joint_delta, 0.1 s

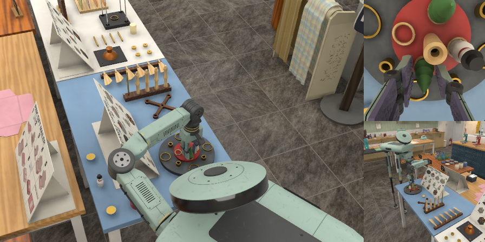R joints 3 106 84 97 73 94 97, 529 -412 66, 0 0 -100, -32 -95 0, 32. Torso joints 617. Base. Camera -175 586 1430, 43 -57 -70, -78 -62 2

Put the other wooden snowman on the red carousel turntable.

R500500500500500500500512
